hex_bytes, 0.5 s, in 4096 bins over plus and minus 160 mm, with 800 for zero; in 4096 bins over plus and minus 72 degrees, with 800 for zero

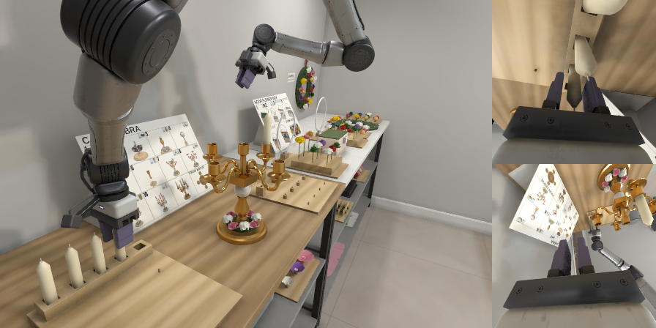R -8 83 1028, -38 82 -42, 74 0 -67, 15. L -276 383 558, 0 100 0, -86 0 52, 34. Base. Camera 473, 1 34 94, 100 -2 0

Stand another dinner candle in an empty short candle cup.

800800800800800800D817FA7F8835800800800ADD800800800
